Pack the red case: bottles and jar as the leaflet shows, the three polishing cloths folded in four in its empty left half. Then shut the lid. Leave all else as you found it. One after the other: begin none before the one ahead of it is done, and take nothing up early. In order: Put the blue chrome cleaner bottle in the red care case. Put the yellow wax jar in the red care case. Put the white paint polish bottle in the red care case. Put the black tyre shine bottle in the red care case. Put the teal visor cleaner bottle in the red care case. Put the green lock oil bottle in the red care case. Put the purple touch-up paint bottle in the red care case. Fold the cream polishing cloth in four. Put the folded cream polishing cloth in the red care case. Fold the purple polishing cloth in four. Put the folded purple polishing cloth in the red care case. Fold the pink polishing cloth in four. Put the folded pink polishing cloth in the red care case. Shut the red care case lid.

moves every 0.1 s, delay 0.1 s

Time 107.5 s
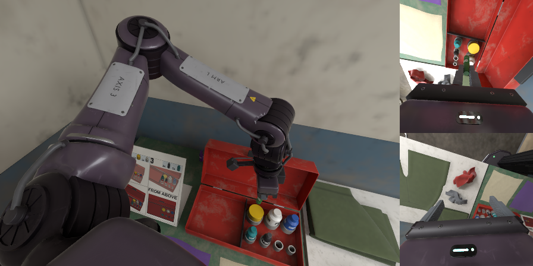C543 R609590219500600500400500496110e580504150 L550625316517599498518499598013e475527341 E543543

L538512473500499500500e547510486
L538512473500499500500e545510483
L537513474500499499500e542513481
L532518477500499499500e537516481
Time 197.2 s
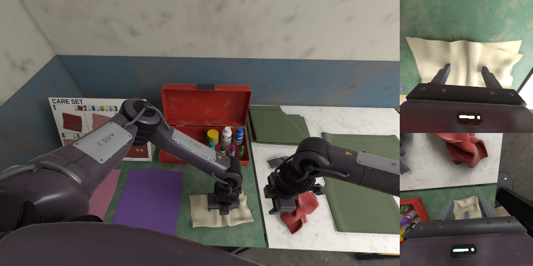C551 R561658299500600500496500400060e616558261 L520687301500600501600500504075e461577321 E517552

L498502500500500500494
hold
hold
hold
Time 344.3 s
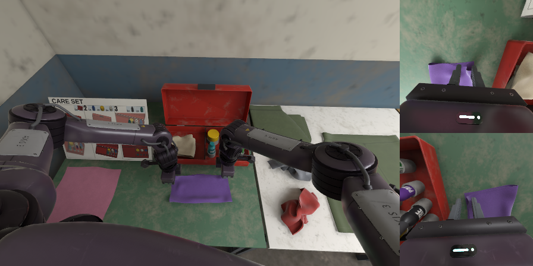C552 R528683337500600500496500400024e568575288 L470683331500600500504500600024e410573313 E517552

R503480498 L500482499
R506485495500500501500 L500488499500503500500
R511490491500500502506 L500494498500507500504
R518489486500500503500 L501497497500510500500
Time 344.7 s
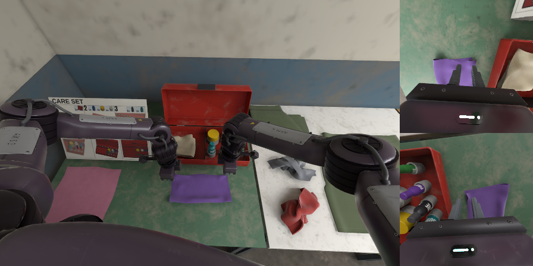C551 R529675337500600500496500400024e574570289 L470676331500600500506500600024e408570313 E517552

R522486482500500504504 L501496496500513500500
R524485481500500505500 L501495495500515500500
R524486481500500505500 L501495496501514501500
R523487480500500504500 L500496496501514500500
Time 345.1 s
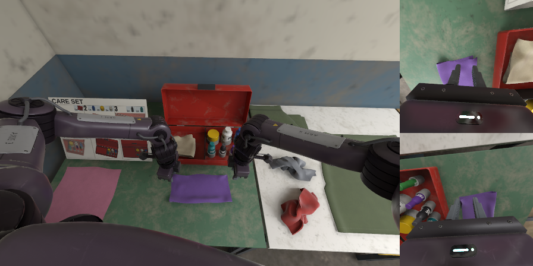C551 R538669330494600500496500400030e589567283 L470674330500600500525500597028e407568313 E517552

R523489479500500504505 L500496496500515500500
R523491479500500504500e529492479 L500496496500515500500
R524493478500499504507e527490479 L501496496500514500500
R524493477500499503500e525493477 L501497496500514500505e502496503
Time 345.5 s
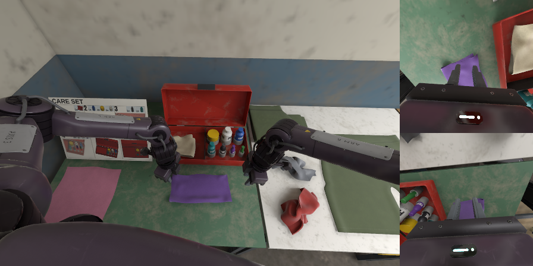C551 R548665322488599501496500400033e604564274 L470673329500600500546500589028e407567313 E517552

R524494477500500503503 L501497496500515500503e503496503
R524495477500500504500 L501497496500515500500e503496503
R524495476500500504500 L500499496500514500500
R523494477500500504500 L500500496500514500500
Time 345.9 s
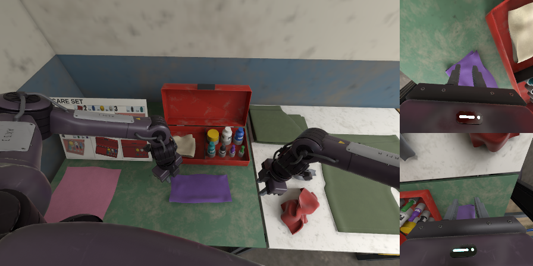C551 R558662312483598501497500400038e615561262 L470671328500600500564500576028e407565314 E517552

R523494477500500503504 L500500496500514500500
R523495477500500503500 L500500496500514500500
R522495478500500503500 L500500496500515500500
R518496482500500503500 L500500496501515500500
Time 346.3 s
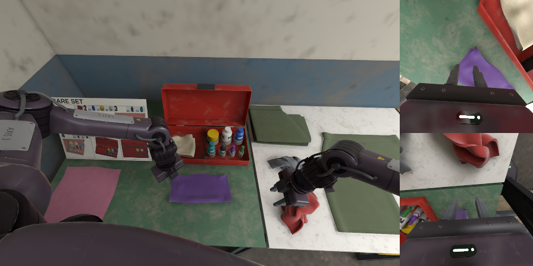C551 R569660302478597501497501400042e624558248 L470672326500600500579500561031e407565314 E517552

R513497487 L500500496501514500503
R506498493499500501500 L500500496500514500500
R501499497499500501505 L500500496500514500504
R499500500500500500500 L500500496500514500500
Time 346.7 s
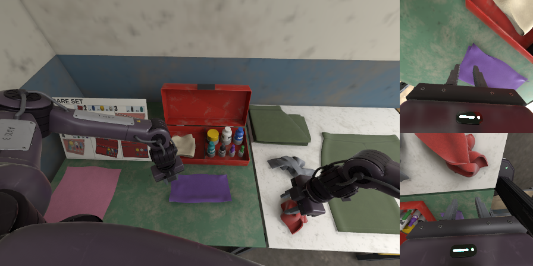C551 R574658297474597501497500400042e626557240 L470672325500600501591500541034e407564315 E517552

L500500495500515500500
R500499499 L500500495500515500500
R500499498500500500496 L500500496500514500500
L500500496500514500505
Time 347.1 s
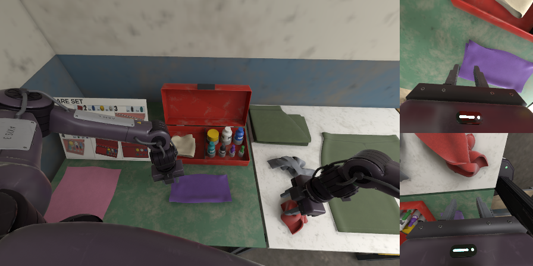C551 R575659297474597501497500400047e627557239 L471672323500600500598500520035e408564315 E517552

L500500496500514500500e503496503
R499499499500500500507 L500500497500511500497
L500500497500508500500
hold
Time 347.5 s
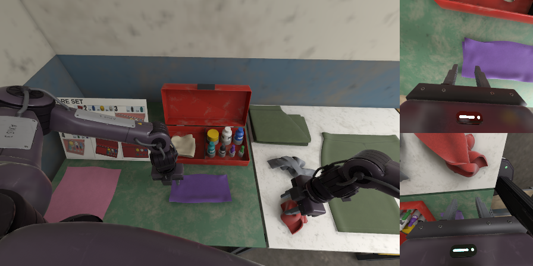C551 R575659297474597501497500400043e627557240 L471672322500600500600500500040e408563316 E517552

L499500499500501500507
hold
hold
L500499499
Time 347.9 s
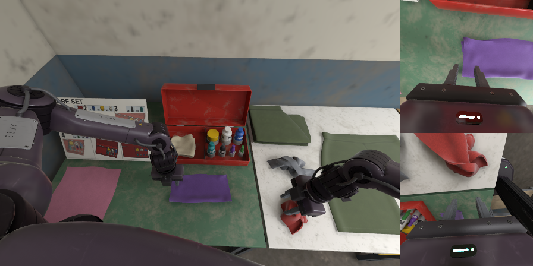C551 R574659297474597501497500400044e627557240 L471673322500600500600500496037e408563316 E517552

hold
hold
R500500499
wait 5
R499499499 L498499499
hold
R499499500
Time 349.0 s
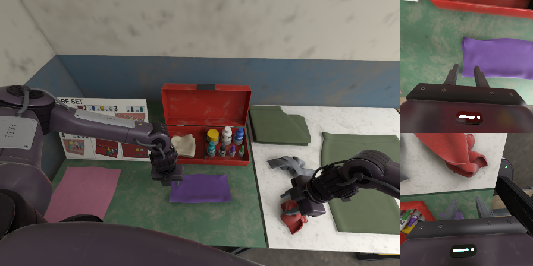C551 R574659297474597501497500400044e627557240 L470672322500600500600500496037e408563315 E517552

R499499500
hold
L500501499
L500506500500500499500
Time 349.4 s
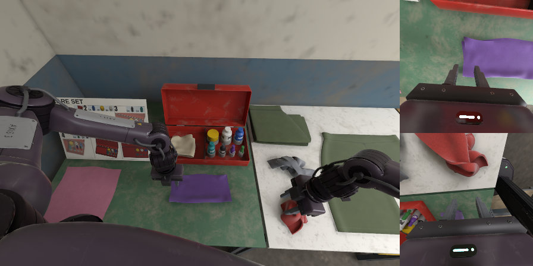C551 R574659297474597501497500400044e627557240 L470672322500600500600500496037e408563315 E517552

L500513500500500498500
L501520500500500498500
L501524500500500497500
L501522500500500497500
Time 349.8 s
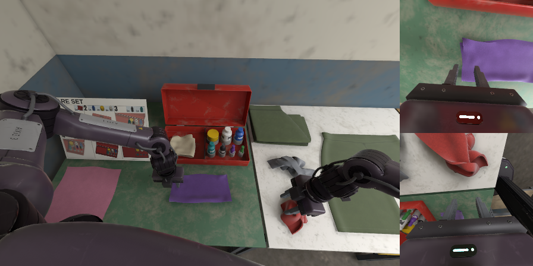C551 R574659297474597501497500400044e627557240 L471680322502600500600498496037e409566315 E517552

L501516500
L501510500
L500507499
L500505500
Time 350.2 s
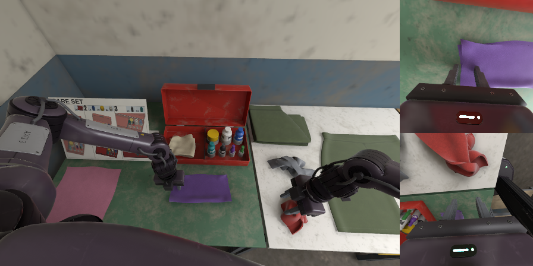C551 R574659297474597501497500400044e627557240 L471686323504600500600496496037e410569315 E517552

L500504499
L499502499
hold
hold
L499502499500500499491
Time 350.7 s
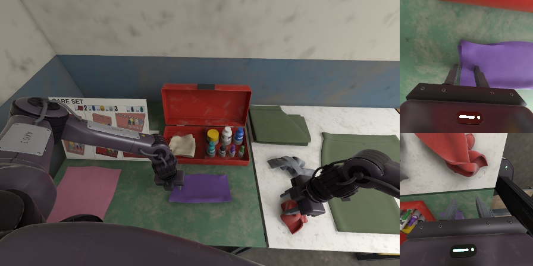C551 R574659297474597501497500400044e627557240 L472687323504600500600496496037e411570315 E517552

hold
R499499499
hold
hold
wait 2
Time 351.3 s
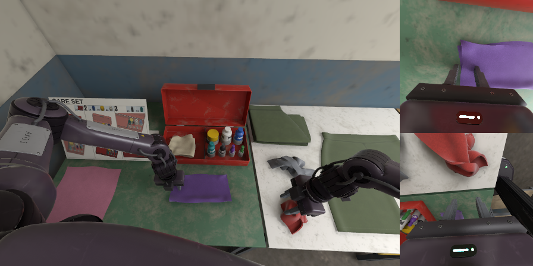C551 R574659297474597501497500400044e626557240 L471687323505600500600495496037e411570315 E517552

hold
hold
hold
L499502499500500500490
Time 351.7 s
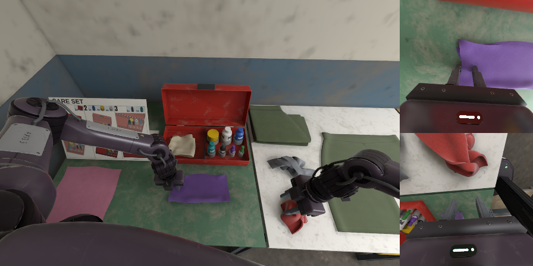C551 R574659297474597501497500400044e627557240 L472687323505600500600495496028e410570315 E517552

hold
hold
hold
L498502498500500501491
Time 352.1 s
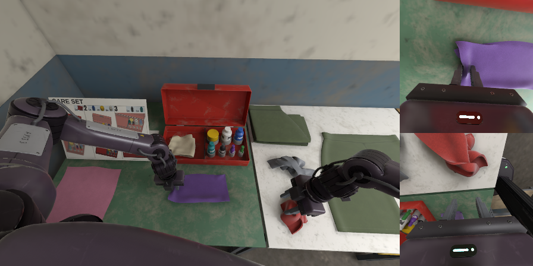C551 R574659297474597501497500400044e626557240 L472687323505600500600495496018e410570315 E517552

hold
hold
hold
L498502499500500500495
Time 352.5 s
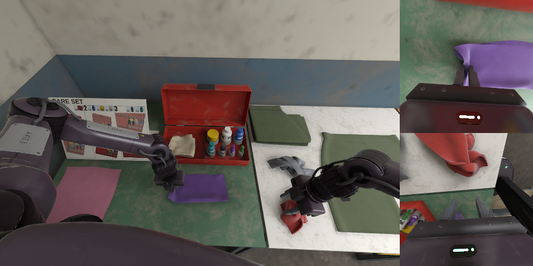C551 R574659297474597501497500400044e626557240 L472687323505600500600495496010e410570315 E517552

L498503499500500500495
hold
hold
hold
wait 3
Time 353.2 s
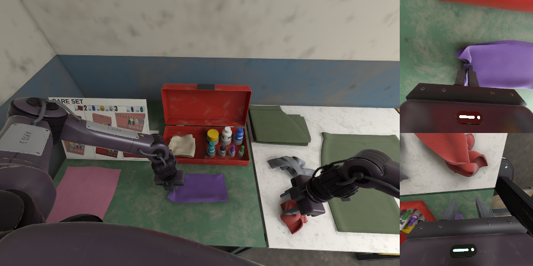C551 R574659297474597501497500400044e626557240 L472687323505600500600495496007e410570315 E517552

L498498499500500501500
L498494499500500502500
L499489499500500502500
L500485499500500502500
L502483499500500502500
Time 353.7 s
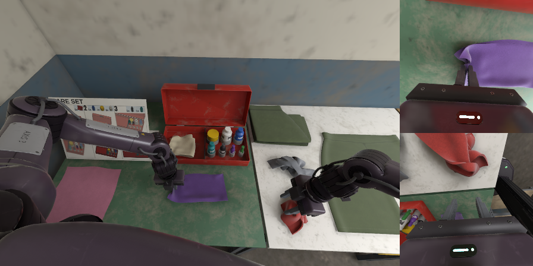C551 R574659297474597501497500400044e627557240 L471685322503600500600497496006e410569315 E517552

L504483499500500502500e506492506
L506484500500500502500
L508485499500500502500
L509486499
